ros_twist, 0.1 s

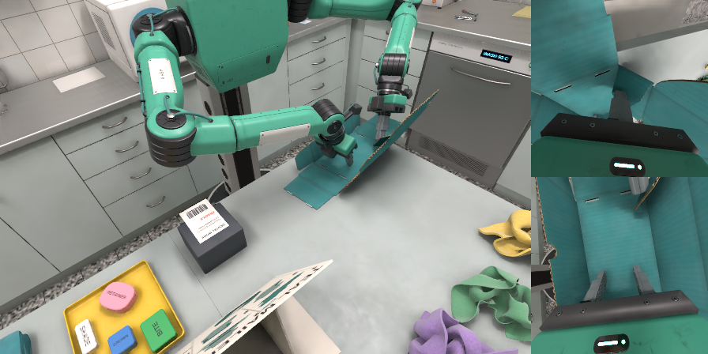R 504 77 18, -7 42 -91, 98 18 0, 50. L 531 210 50, 35 -48 -80, 88 -12 46, 0. Camera 997 -460 625, -64 35 -68, 55 83 -10

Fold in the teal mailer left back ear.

right_twist: {linear: {x: 0.000, y: 0.000, z: 0.000}, angular: {x: 0.00, y: 0.00, z: 0.00}}
right_gripper: {position: 0.051}
left_twist: {linear: {x: 0.000, y: 0.000, z: 0.000}, angular: {x: 0.00, y: 0.00, z: 0.00}}
left_gripper: {position: 0.000}
